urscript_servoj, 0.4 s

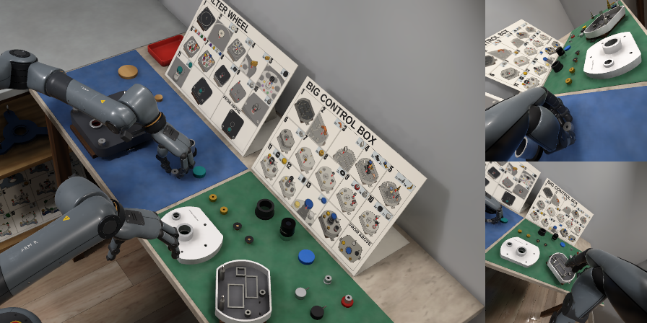R joints 77 120 -63 120 -78 61 -156, 465 -317 1095, 0 0 -100, 100 0 0, 96, tips 17 -13 122, 29 106 123, 6 107 125, -18 107 121. L joints 54 46 -55 98 56 -59 24, 646 65 881, 0 0 -100, -81 59 0, 15, tips 17 -32 123, 25 -63 125, 6 -63 124, -13 -40 63. Torso joints 597. Base. Camera 291 -1117 2180, 30 64 -71, 93 -35 8
servoj([1.3452, 2.0966, -1.0975, 2.0955, -1.3636, 1.0614, -2.7191]) # right
rq_move(0) # right
set_thumb([0.017, -0.013, 0.122]) # right
set_index([0.029, 0.106, 0.123]) # right
set_middle([0.006, 0.107, 0.125]) # right
set_ring([-0.018, 0.107, 0.121]) # right
servoj([0.9443, 0.8058, -0.9539, 1.7145, 0.9808, -1.0334, 0.4127]) # left
rq_move(216) # left
set_thumb([0.017, -0.032, 0.123]) # left
set_index([0.025, -0.063, 0.125]) # left
set_middle([0.006, -0.063, 0.124]) # left
set_ring([-0.013, -0.040, 0.063]) # left
set_torso([0.597])
set_base([0.000, 0.000, 0.0000])

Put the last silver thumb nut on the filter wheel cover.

rq_move(255) # left
set_thumb([0.018, -0.036, 0.122]) # left
set_index([0.025, -0.061, 0.124]) # left
set_middle([0.006, -0.061, 0.123]) # left
set_ring([-0.013, -0.041, 0.061]) # left
